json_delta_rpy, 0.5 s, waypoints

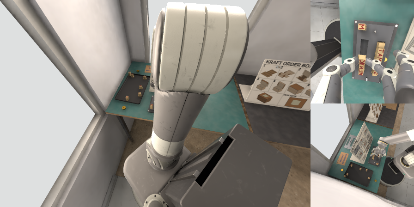R 270 -241 86, -5 8 -100, 63 -77 -10, 15, tips 0 -21 176, 30 96 176, 0 17 178, -30 94 176. Base. Head -42 54. Camera -7 107 678, 43 -40 -81, -68 -74 0

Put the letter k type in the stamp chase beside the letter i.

{"arm": {"position": {"x": -8.8, "y": -5.9, "z": -26.1}, "rotation": {"roll": -0.3, "pitch": 0.5, "yaw": -2.4}, "grip": 0.00, "thumb": {"thumb_x": 0.0, "thumb_y": 9.5, "thumb_z": -3.0}, "index": {"index_x": 0.0, "index_y": -0.5, "index_z": 0.2}, "middle": {"middle_x": 0.0, "middle_y": -14.5, "middle_z": -5.5}, "ring": {"ring_x": 0.0, "ring_y": -0.2, "ring_z": 0.1}}, "base": {"forward": 0.1, "left": 0.0, "turn_left": 0.0}}
